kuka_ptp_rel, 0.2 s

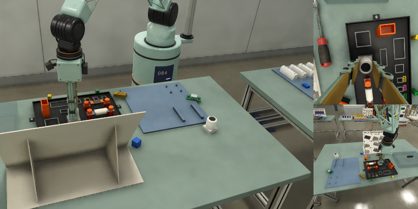R joints 47 43 88 0 49 57, 615 -629 861, 0 0 -100, -97 24 0, 40. Torso joints 5. Base. Camera 1671 -790 1617, -74 37 -56, 38 92 10

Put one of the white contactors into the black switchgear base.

PTP_REL {A1 -0.02, A2 0.16, A3 0.01, A4 -0.07, A5 -0.13, A6 0.06}
GRIP(55.7)
